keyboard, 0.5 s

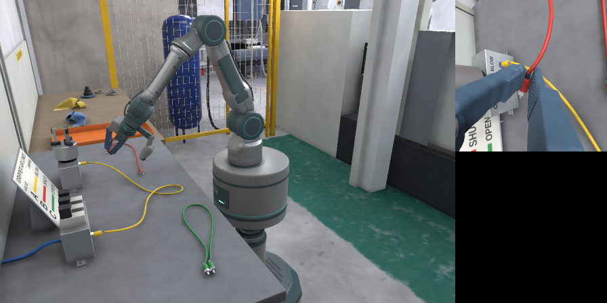R -463 509 1273, -60 74 30, 76 64 -5, 10. Base. Camera 618, 0 38 93, 100 1 0

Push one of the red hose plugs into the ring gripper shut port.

> a32 f19 s7 k11 e16 j6 x10
